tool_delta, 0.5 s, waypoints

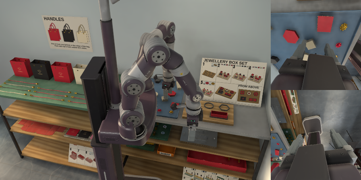R 219 871 893, 0 100 0, -15 0 -99, 94. L 169 1048 1445, 0 100 0, -48 0 -87, 63. Base. Camera 1122, -3 57 82, 100 6 0

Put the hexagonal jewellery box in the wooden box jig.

R500499500500500500500 L312457498500499519500
